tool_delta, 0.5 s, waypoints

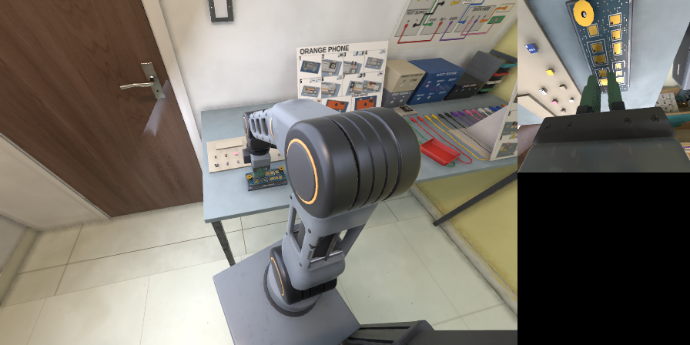R -1 495 418, 0 100 0, 21 0 -98, 15. Base. Head -27 51. Camera 545, 0 77 64, 100 0 0

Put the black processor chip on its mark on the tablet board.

R500500512500500500499 B500500500 E501499
